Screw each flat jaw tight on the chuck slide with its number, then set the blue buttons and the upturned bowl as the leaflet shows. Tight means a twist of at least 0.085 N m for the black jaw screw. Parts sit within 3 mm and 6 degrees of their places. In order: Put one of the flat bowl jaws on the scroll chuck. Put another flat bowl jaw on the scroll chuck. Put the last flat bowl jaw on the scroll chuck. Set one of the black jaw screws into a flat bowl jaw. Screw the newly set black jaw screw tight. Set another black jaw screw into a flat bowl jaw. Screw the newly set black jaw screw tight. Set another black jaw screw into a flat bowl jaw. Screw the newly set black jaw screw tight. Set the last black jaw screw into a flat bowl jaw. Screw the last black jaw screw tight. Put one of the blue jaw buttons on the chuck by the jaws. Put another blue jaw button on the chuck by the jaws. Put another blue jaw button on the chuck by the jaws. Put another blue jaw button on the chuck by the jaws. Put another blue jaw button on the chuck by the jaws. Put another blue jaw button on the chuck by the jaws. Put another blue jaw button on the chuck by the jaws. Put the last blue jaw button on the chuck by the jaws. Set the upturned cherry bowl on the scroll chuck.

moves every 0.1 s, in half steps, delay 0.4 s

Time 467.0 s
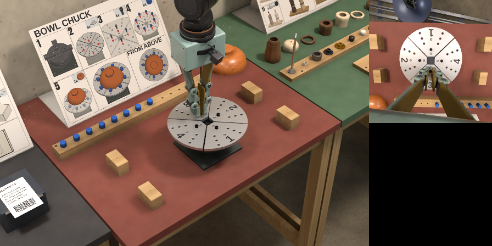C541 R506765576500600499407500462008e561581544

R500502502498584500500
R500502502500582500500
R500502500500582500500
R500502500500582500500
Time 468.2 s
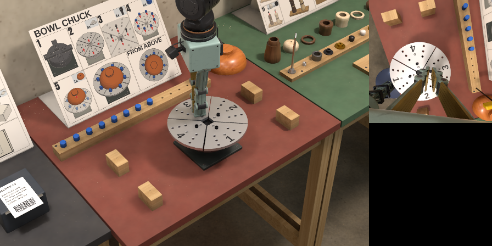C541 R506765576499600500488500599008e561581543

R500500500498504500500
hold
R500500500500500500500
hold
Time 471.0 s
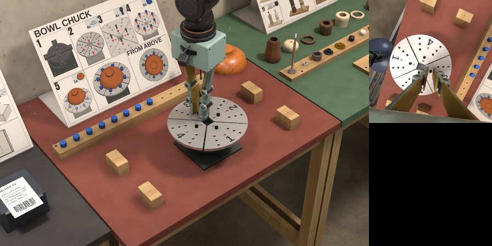C541 R506765576500600499413500550017e561582544

R500500502500418500500
R500500500500416500500
R500500500500416500500
R500500500502418500500
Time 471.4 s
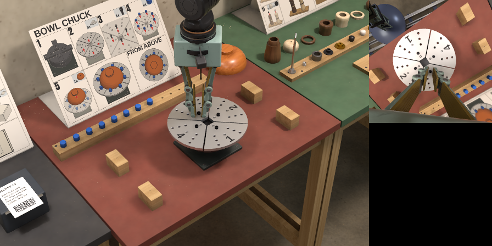C541 R506765577500600499400500491017e561582544

R500500500502418500500
R500500498500416500500
R500500500500416500500
R500500500500418500500
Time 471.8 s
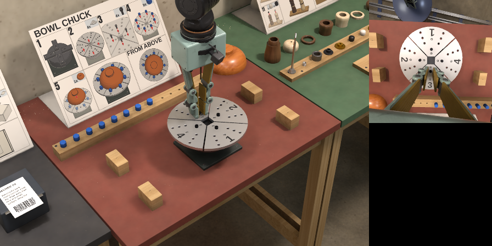C541 R505765577500600500424500435017e561582544

R500500500500418500500
R500500500500418500500
R500500500500416500500
R500500500500416500500
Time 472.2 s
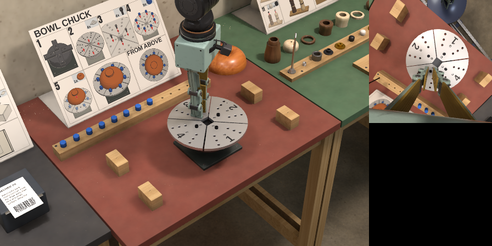C541 R505765576500600500476500403017e561582544

R500500500500418500500
R500500500500418500500
R500500500500418502500
R500500500500418502500
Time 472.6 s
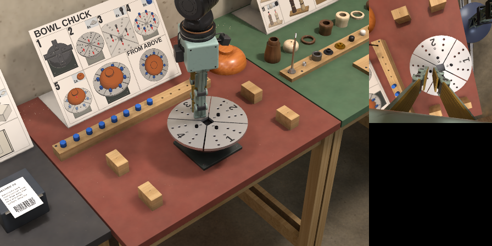C541 R505765576500600500536500407017e561582544

R500500500500418500500
R500500500500416500500
R500500500500416500500
R500500500500416500500
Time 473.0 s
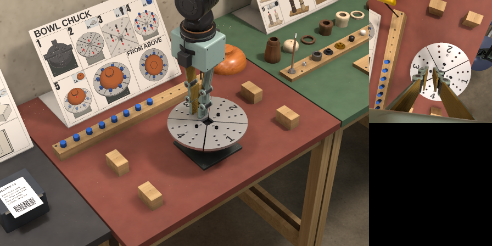C541 R505765576499600500583501444017e561582544

R500500500500418500500
R500500500500418500500
R500500500500418502500
R500502500500418502500
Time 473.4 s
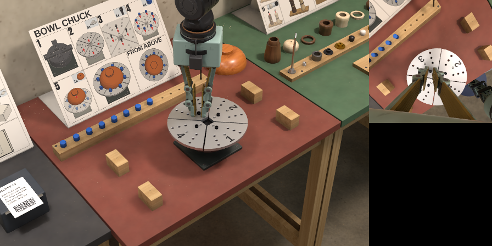C541 R505765576500600500600500503017e561582544

R500500500500434500492
R500500500500466500500
R500500500500508500500
R500500500500550500500
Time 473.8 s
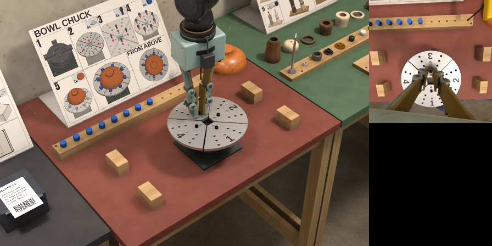C541 R506765576499600500580501559017e561582544

R500500500500576500500
R500500500500584500497
R500500498500584500500
R500500498500582498500
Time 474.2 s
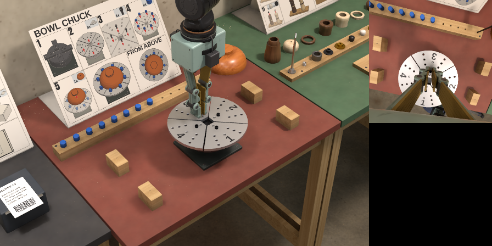C541 R506765576499600500581501559009e561582544

R500500498500582500500
R500500498498584500500
R500500498498584500500
R498500498498582500500
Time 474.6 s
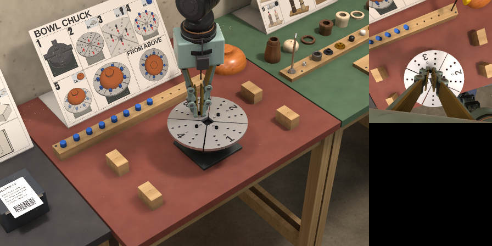C541 R506765576499600501600501502009e561582543

R498500498500582500500
R498500498498582500500
R498500498498582500500
R498500498498582500500
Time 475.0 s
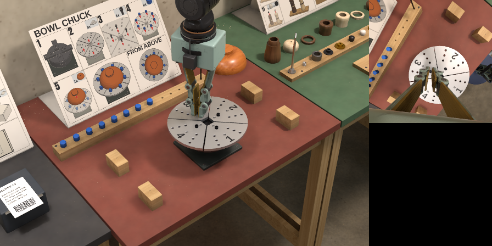C541 R505765576500600501583501444009e561582544

R498500498500582500500
R498500498500584500500
R498500498498584500500
R498500500498582502500
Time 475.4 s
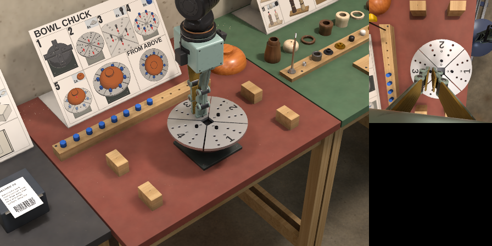C541 R505765576500600500536500407009e560582544

R498500500500582502500
R498500500500584500500
R498500500498584500500
R498500500498582500500
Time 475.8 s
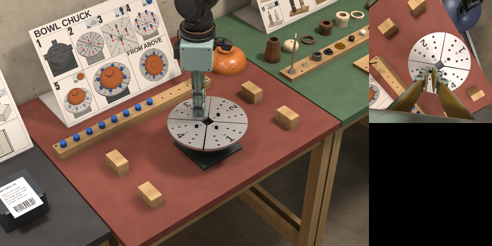C541 R505765576501600500476500403009e560582544

R498500500500582502500
R498500500500582500500
R498500502500582500500
R498500502498582500500
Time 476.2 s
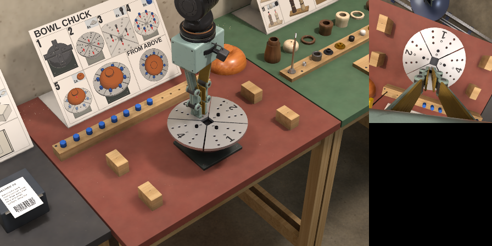C541 R505765576501600500424500435009e560582544

R498500502500582502500
R498500502500584502500
R498498500500584500500
R498498500500582500500
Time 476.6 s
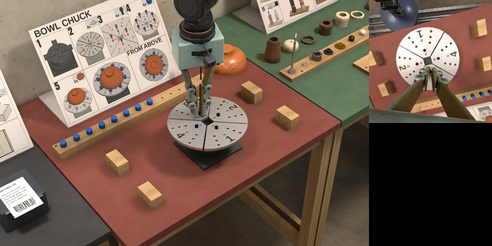C541 R506765576501600499401501489009e560582544

R500500500500582500500
R500500500500582500500
R500500500500582500500
R500500500500582500500
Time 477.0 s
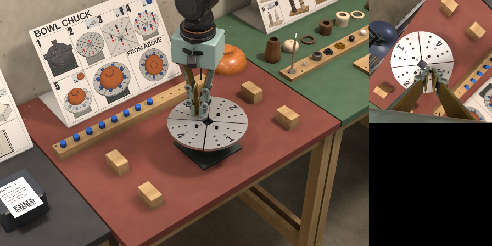C541 R506765576500600499413501549009e560582544

R500500500500584500500
R500500500500584500500
R500500500500582500500
R500500500500582500500
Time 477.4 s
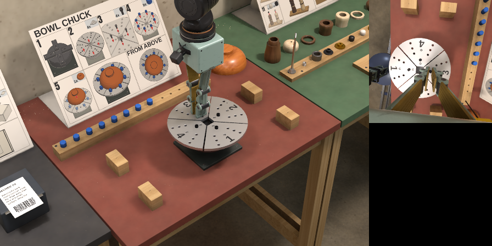C541 R506765576500600499456501590009e560582544

R500498500500562500500
R500498500500528500507
hold
hold
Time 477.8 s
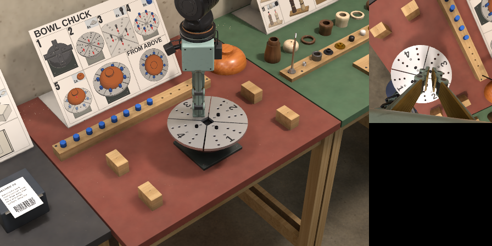C541 R506765576499600499516501599009e560582544

hold
R500502500500500500500
hold
hold
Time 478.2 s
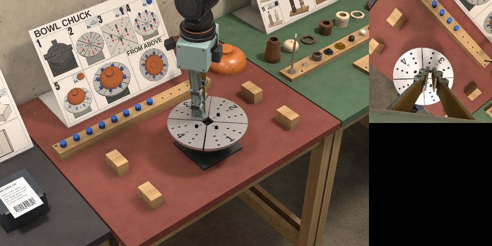C541 R506765576499600500528501596016e561582544

hold
R500500500500502500500
R500500500500498500500
R500498500500468500500
R500498500500434500500
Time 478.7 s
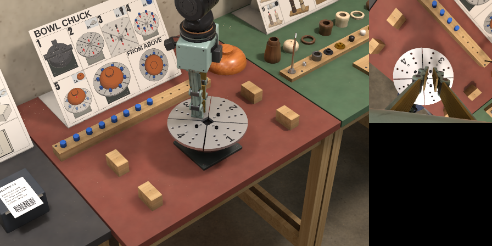C541 R506765576499600500528501596016e560582544

R500500500500418500500
R500502500500414500500
R500500500500414500500
R500498500500416500500
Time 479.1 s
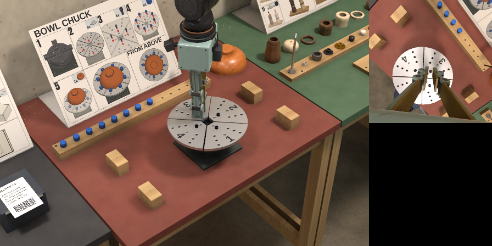C541 R506765576499600499506501600016e561582544

R500500500500416502500
R500500500500416500500
R500500500500416500500
R498500500500414500500
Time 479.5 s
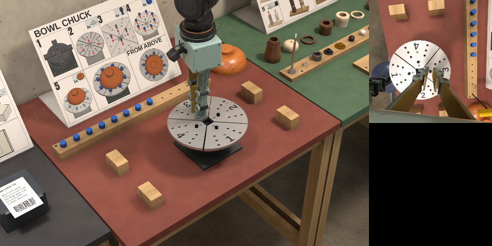C541 R506765576500600499446501584016e561582544

R500500500500414500500
R500500500500416500500
R500500500500416500500
R500500500500418500500
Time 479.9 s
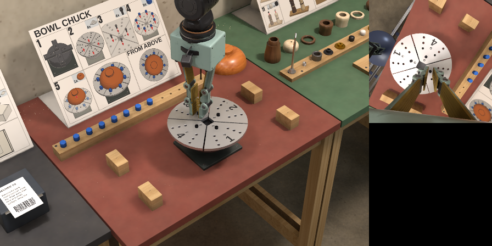C541 R506765576500600499407500537016e561582544

R500500500500418500500
R500500500500418500500
R500500500500416500500
R500500500500416502500
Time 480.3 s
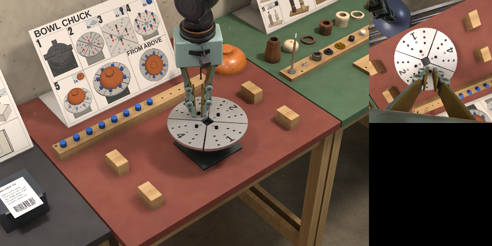C541 R505765576500600499403500476016e560582544

R500500500500418502500
R502500500500418500500
R502500500500418500500
R500500500500416500500
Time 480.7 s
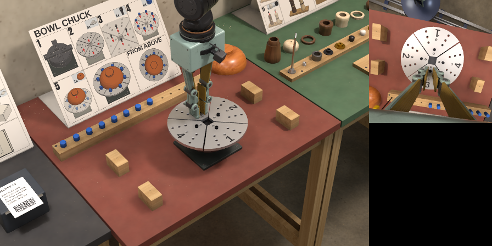C541 R505765576500600500435500424016e561582544

R500500500502416500500
R500502500502416500500
R500500500500416500500
R500500500500416500500
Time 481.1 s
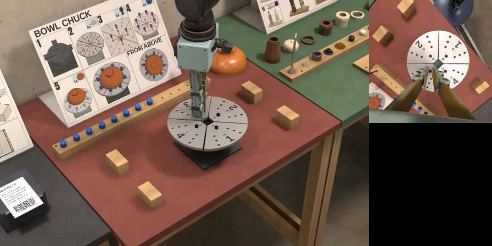C541 R505765576500600500490500401016e561582544

R500500500500418500500
R500500500500418500500
R500500500500416500500
R500500500500416500500
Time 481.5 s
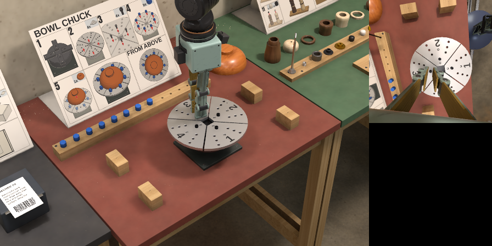C541 R505765576500600500550500413016e561582544

R500500500500416502500
R500500500500416500500
R500500500500426500500
R498500500500456500500
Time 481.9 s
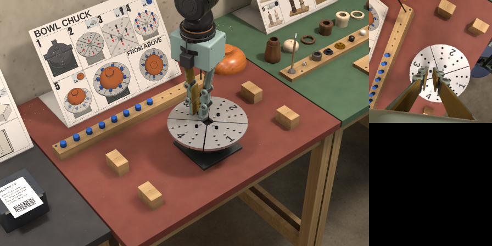C541 R505765575500600500591500458016e560582544

hold
hold
R500500500500500500484
R500500500500500500500
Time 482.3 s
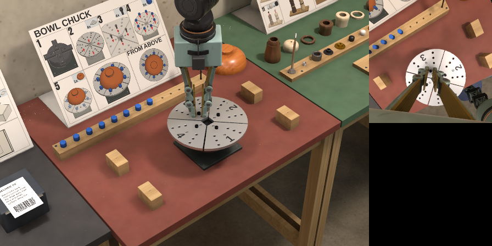C541 R505765575500600500600500507016e560582544

hold
hold
hold
hold
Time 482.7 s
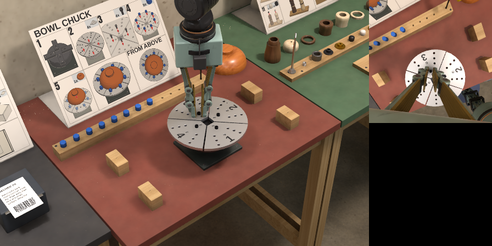C541 R505765575500600500600500508012e560582544

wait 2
R500498500500512500500
R500498500500542500500
R500498500500570500500
R500498500500582500500
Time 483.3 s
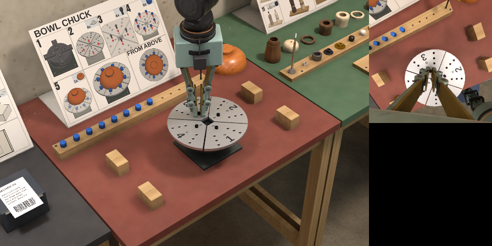C541 R506765575500600500600500507008e560582544

R500500500500584500500
R500500500500584500500
R500500500500584500500
R500498500500584500500
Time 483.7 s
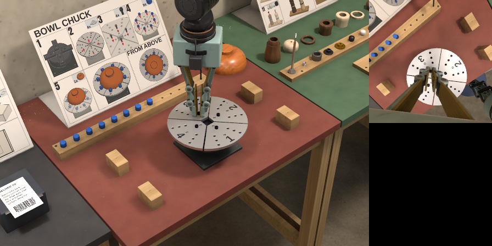C541 R505765576500600500596500472008e561582544

R500498500500584500500
R500498500500586500500
R500500500498584500500
R500500500498584500500
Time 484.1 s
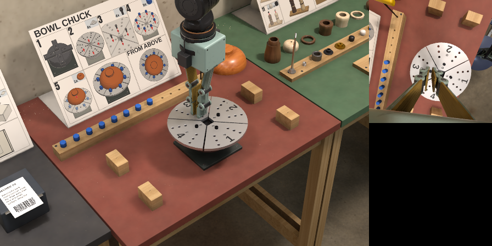C541 R505765576500600500562500421008e561582544

R500500500500584500500
R500500498500584498500
R500500498500584500500
R500498498498584500500
